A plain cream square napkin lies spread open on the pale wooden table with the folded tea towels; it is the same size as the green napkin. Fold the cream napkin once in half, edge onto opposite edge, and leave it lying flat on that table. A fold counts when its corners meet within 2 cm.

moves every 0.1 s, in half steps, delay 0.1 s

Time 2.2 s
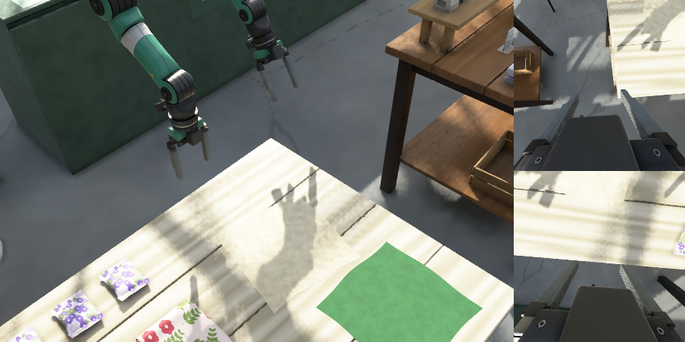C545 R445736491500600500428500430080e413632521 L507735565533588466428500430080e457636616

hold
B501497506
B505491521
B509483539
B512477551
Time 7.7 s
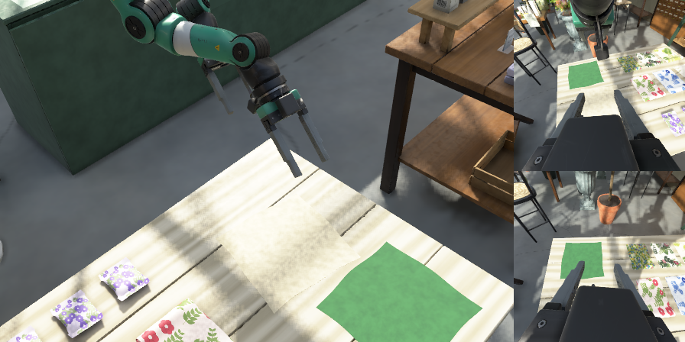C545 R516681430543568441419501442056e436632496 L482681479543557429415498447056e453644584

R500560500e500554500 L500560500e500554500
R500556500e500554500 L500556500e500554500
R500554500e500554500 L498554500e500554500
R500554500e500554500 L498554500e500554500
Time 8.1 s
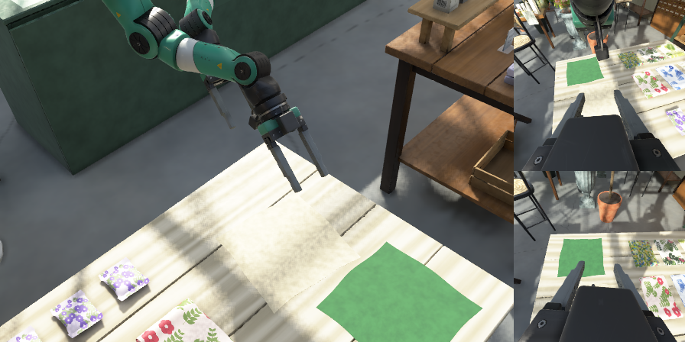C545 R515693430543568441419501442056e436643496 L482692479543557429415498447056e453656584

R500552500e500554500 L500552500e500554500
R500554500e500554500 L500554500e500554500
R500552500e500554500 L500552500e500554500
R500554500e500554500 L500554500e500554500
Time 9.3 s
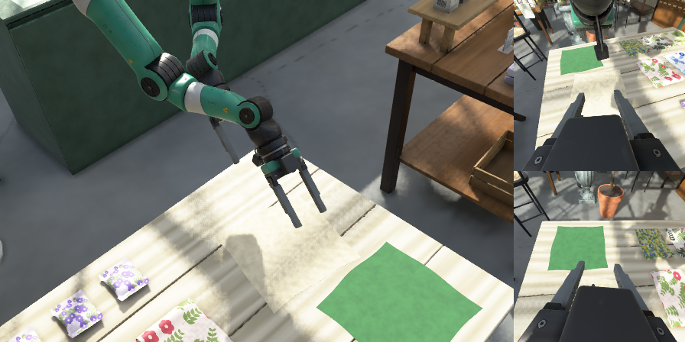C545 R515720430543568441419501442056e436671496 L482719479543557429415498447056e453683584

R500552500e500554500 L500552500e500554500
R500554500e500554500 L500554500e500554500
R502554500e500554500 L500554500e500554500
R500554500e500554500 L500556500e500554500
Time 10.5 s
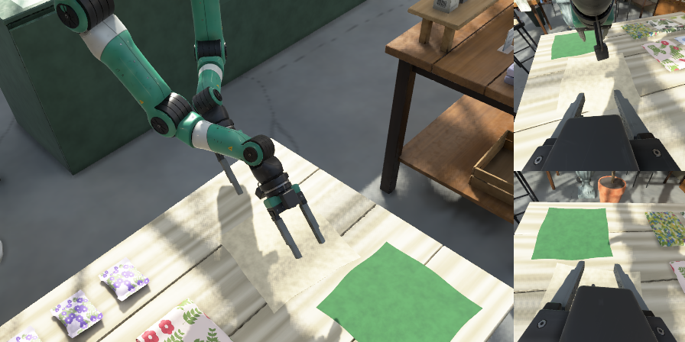C545 R515746430543568441419501442056e436696496 L482745479543557429415498447056e453708584

R500548500e500554500 L500548500e500554500
R500540500e500554500 L500540500e500554500
R500530500e500542500 L500530500e500542500
R500522500e500528500 L500522500e500528500
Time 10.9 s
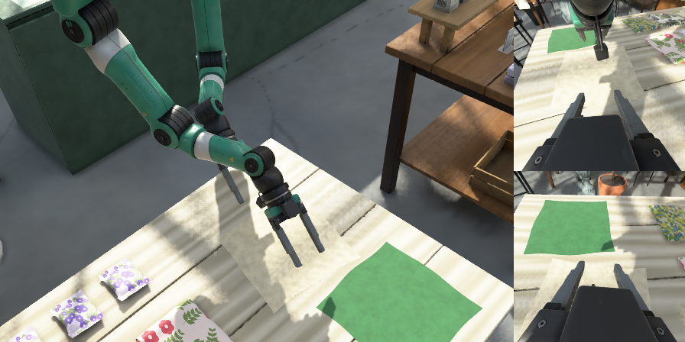C545 R516753430543568441419501442056e436705496 L482753479543557429415498447056e453717584

hold
L500506500
hold
hold
R500506500502500500500 L505506494502500500500
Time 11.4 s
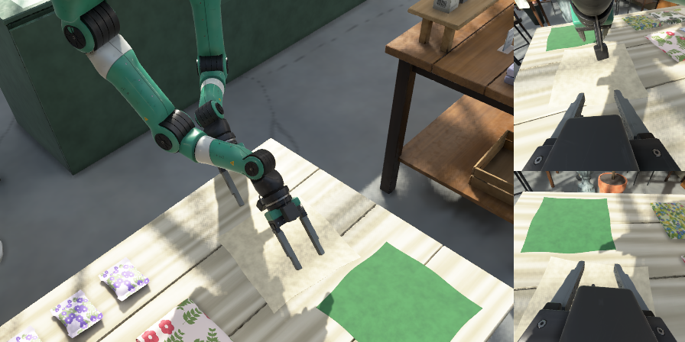C545 R516755430543568441419501442056e436708496 L482755479543557429415498447056e453721584

R502512498502500502500 L509512487504500500500
R503522494506502505500 L514522477508500503500
R503530490507502507500 L519530474512498505500
R503536490509502507500 L519536470513498507500
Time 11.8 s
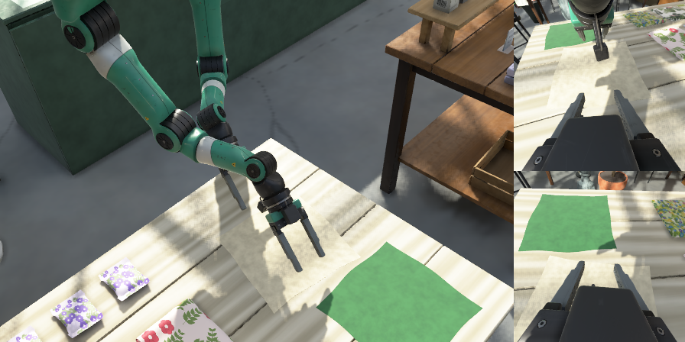C545 R516758430542570442418501442056e437707496 L484758477542559431415499447056e454720581

R503538490509502507500 L519540472515498507500
R501540494509502507500 L514540477515498507500
R500538496509502507500 L511536485513498507500
R500530498 L507530493512500505500
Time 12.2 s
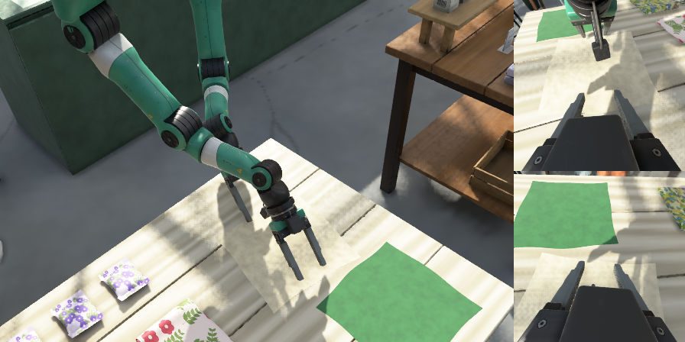C545 R516764428538574445418500443056e441703492 L487764472541566437416500446056e455717572

R500520500506502505500 L502522496508500503500
hold
R500508502502500502500
hold
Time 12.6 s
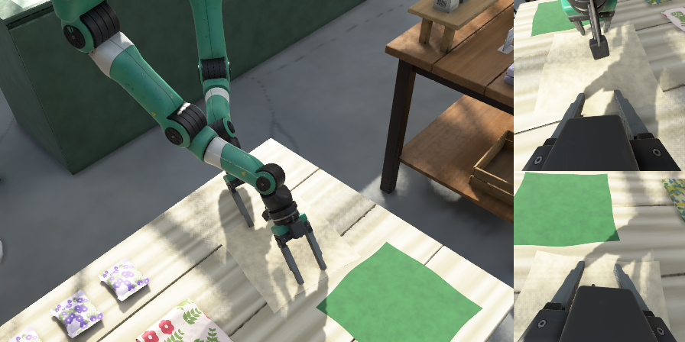C545 R517767428536576446417500444056e445699490 L487767471540569439416500446056e456715569

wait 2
R496508504502500500490 L500508504502500502490
R495508506502500500490 L497508506502500502490
R495508506502500500490 L497508506502500500490
R495508506502500500490
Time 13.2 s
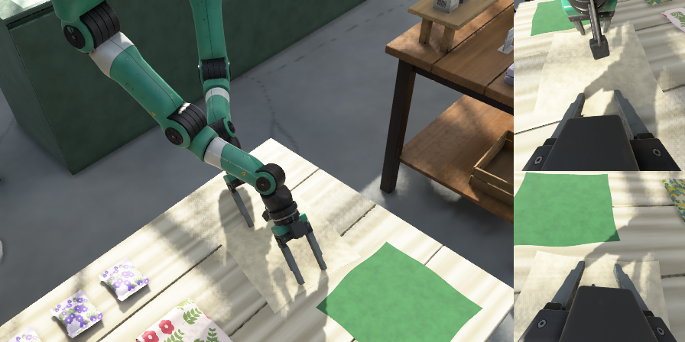C545 R517767427537576447417500444049e445699490 L487767471539569439416500446055e456715569

R495508506502500502490 L497508506502500500490
R495508506502500502490 L497508506502500500490
R495508506502500502490 L497508506502500502490
R496508504502500500490 L499508506502500500490
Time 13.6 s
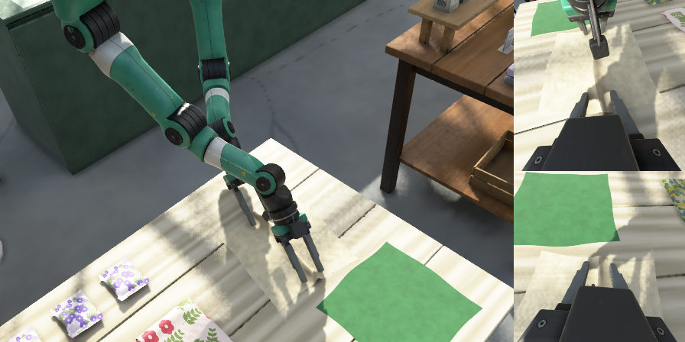C545 R517767428536576447417500444035e445699490 L487767471540569439416500446036e456715569

R496506504502500500490 L499506506504500500490
R496506504500500500490 L497506506502500500490
R496506504500500502490 L497506506502500502490
R497506506500500500491 L499506506502498502491
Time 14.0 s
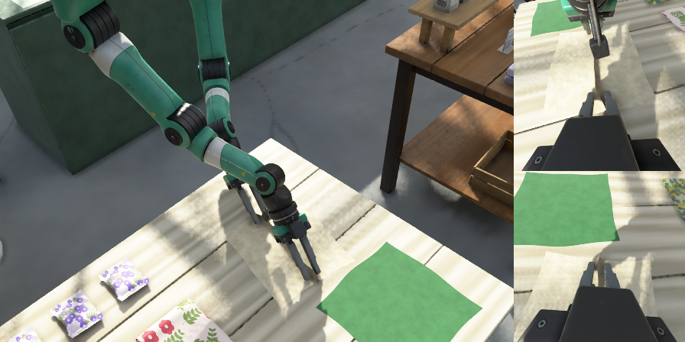C545 R517767427537576446417500444016e445699490 L487767471539569439416500446017e456716569

R498506504502500500492 L499506506502498500492
R496506504 L498506504502500500495
R496506504502500502495
hold
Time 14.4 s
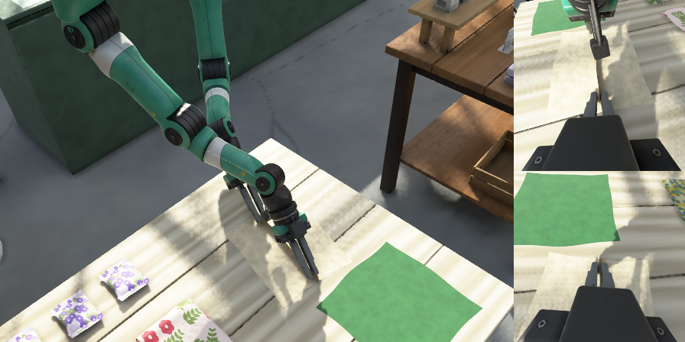C545 R517767428537576447418501443002e444699490 L487767471540569440416500446008e456715569

hold
hold
hold
hold
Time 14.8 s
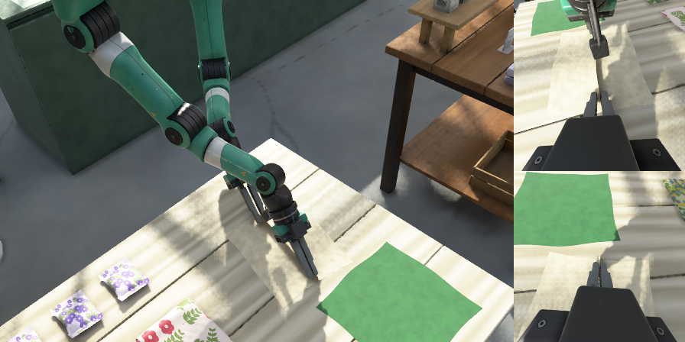C545 R517767428537576447418500443002e445699490 L487767471539569440416500446002e456715569

hold
hold
R496494502500498498500 L498494504498500500500
R498478504501496492500 L499478506494500497500
R505450507499492484500 L505448509486500495500
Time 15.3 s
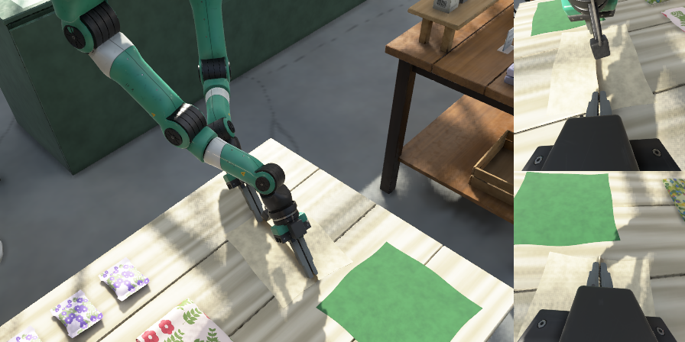C545 R516766428538576447418501443002e443701491 L487766472539569439416500446002e456716570

R515422509498488476500 L513424511481502492500
R527406515497484472500 L524408518477502492500
R534402521497484470500 L534404525475502492500
R544408526497484472500 L543408530475502490500
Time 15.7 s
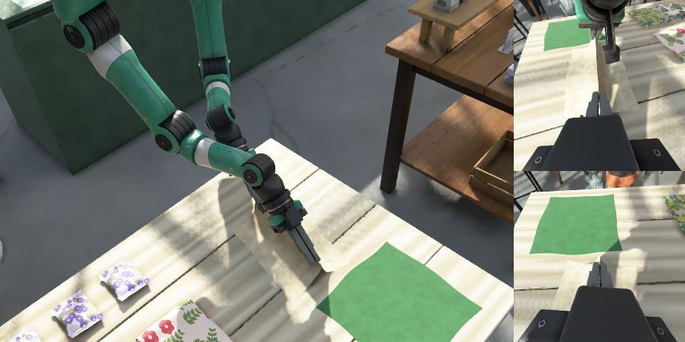C545 R519754430550570450423511438002e437706493 L489754474541561432415498447002e456718575

R550416529498488474500 L545416532477502490500
R544434524500490478500 L539434530483500492500
R534452519499494484500 L530454523486500495500
R519472508 L517474514
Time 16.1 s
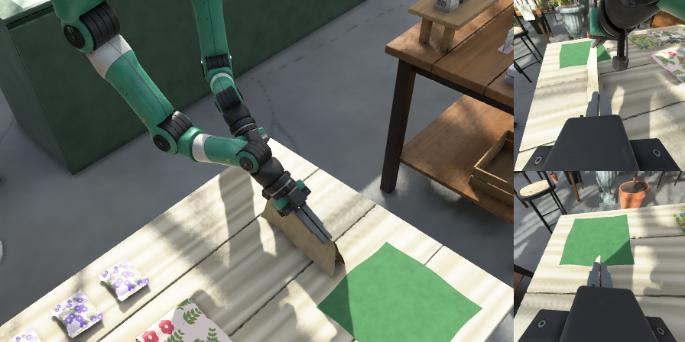C545 R527740435564562454430521432002e436708495 L497740479543549424415495448002e457721584

hold
hold
hold
hold
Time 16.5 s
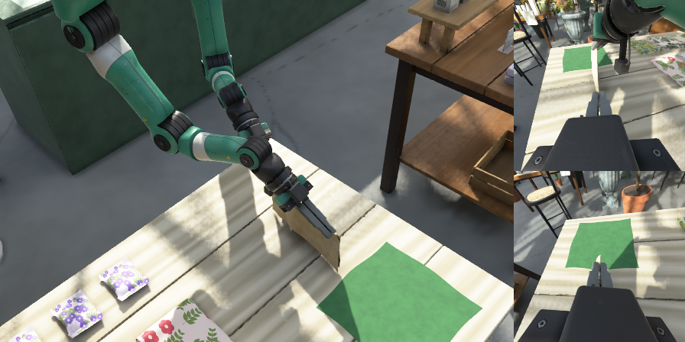C545 R528739436565561454430522432002e436708495 L498738480543547423415495448002e457721585

R495504493502500498500 L490506497502500498500
R485510487506502497500 L481512490507502495500
R470522475513502495500 L466524479511504489500
R457536468519504494500 L453536469515506485500
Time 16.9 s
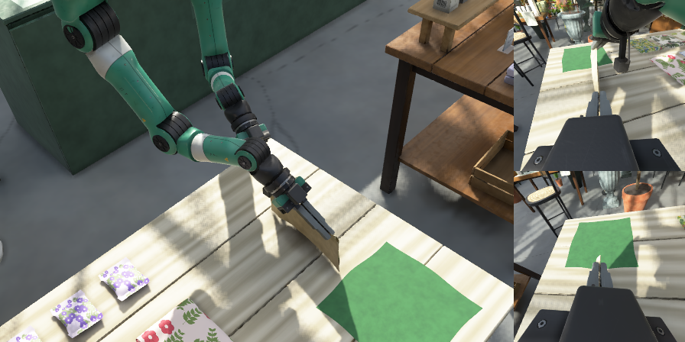C545 R525740434565561456430526433002e434709494 L496740478544548424414499449002e456721584

R447548463521504492500 L445548465518508482500
R443558461523506490500 L441556464520508480500
R443560461523506490500 L441562464520508480500
R443562461523504490500 L441562464520508480500
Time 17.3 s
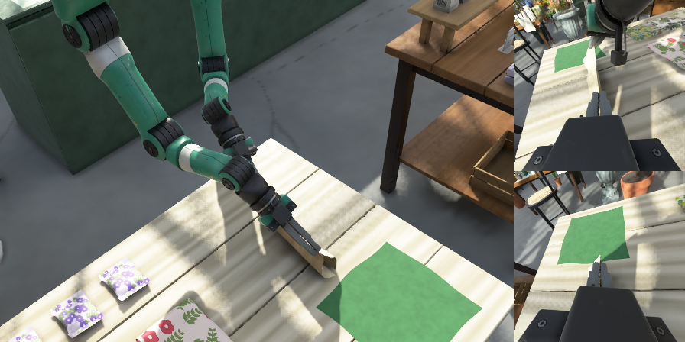C545 R518747429567563461430536438002e430710492 L488747473546551427413511452002e455719579

R443560461521504490500 L441562464518508480500
R443560461521504490500 L439560464518506478500
R441554460523504488500 L437556462520506478500
R440546458523504488500 L433548460520506476500
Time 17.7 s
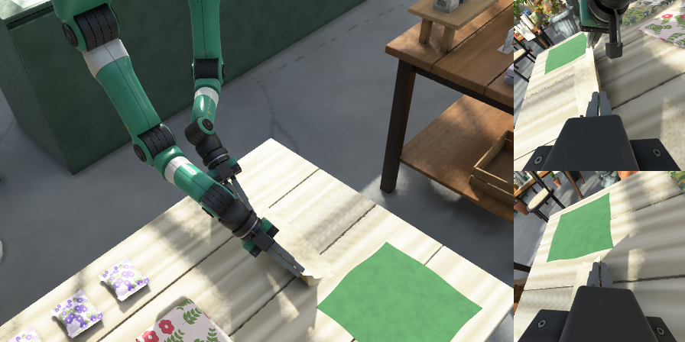C545 R508758422570564468431547445002e425710488 L479757467550552431414527457002e451716571

R440528458523502488500 L435532460520508478500
R443514463521502488500 L439516464518506478500
R457504470517502490500 L452506471514506483500
R470500479511502493500 L466502481509504489500
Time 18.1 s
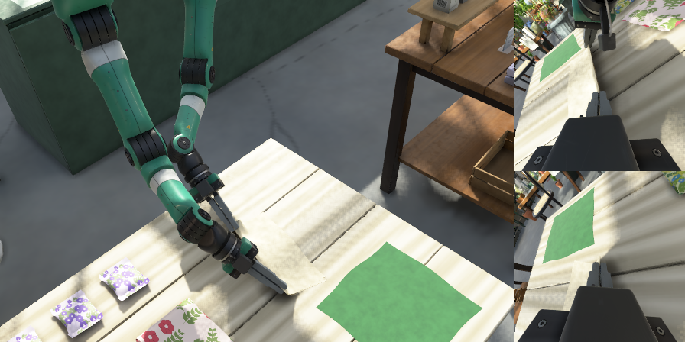C545 R498762416574563475434559453002e421709481 L469762460555552435417542464002e445709558

R485500489 L479500490
R494500495502500498500
L494502499502500498500
hold
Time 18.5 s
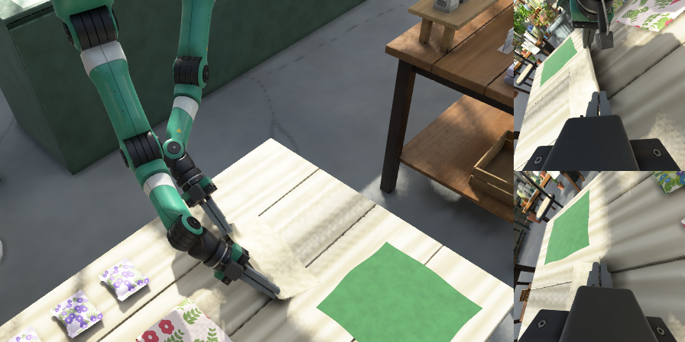C545 R495762414576562477436562455002e419708478 L466762458556552436418546467002e442703552

hold
hold
L498500502
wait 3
R502500500500500500528 L498500502500500500528
hold
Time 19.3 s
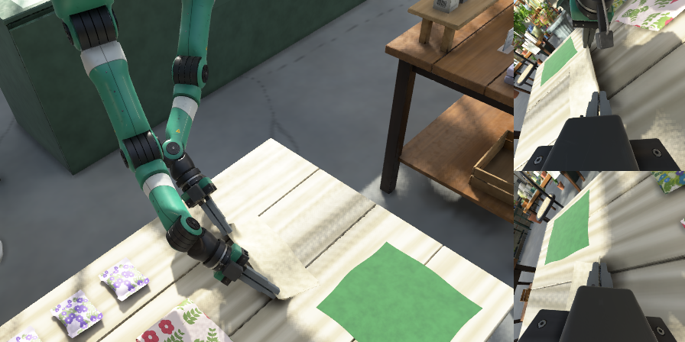C545 R495762414576561477436563455002e419707478 L466762458556552436418547467002e442703551

hold
R502500502 L498500500
hold
hold
